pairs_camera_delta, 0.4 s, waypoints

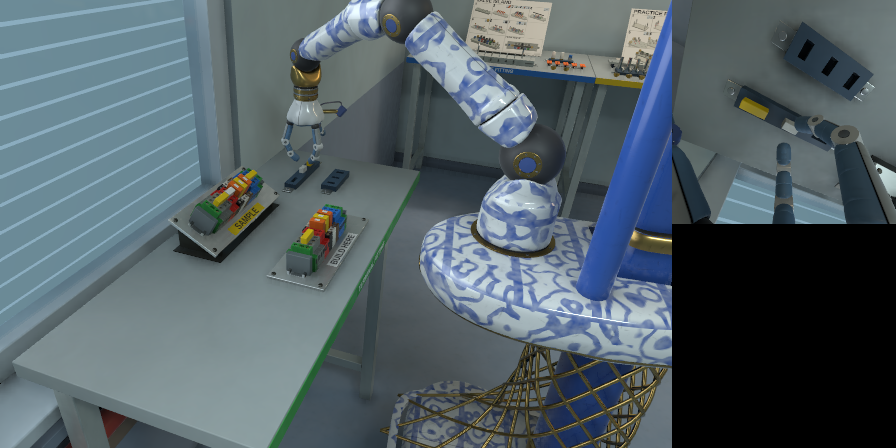R -78 -176 1306, -3 86 50, -34 46 -82, 94, tips 0 -119 120, 20 11 147, -20 11 146. Base. Camera 551, 4 -87 -49

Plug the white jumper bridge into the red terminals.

position x=-2 y=+21 z=+11 rotation rx=-0.1 ry=+0.5 rz=+0.2 grip=+1 thumb thumb_x=+0 thumb_y=+0 thumb_z=+0 index index_x=+0 index_y=+0 index_z=+0 middle middle_x=+0 middle_y=+0 middle_z=+0
